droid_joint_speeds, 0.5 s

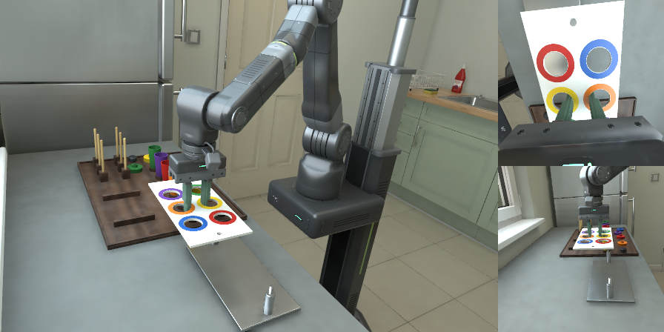R joints -24 36 83 -1 61 -66, 549 143 118, 0 -1 -100, 100 0 0, 28. Torso joints 455. Base. Camera 836 800 523, -49 -78 -39, -86 50 9

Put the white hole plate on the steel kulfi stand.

[-0.42, 0.04, 0.03, 0.00, -0.07, 0.41, 1.00, 0.000, 0.000, 0.000, 0.000]
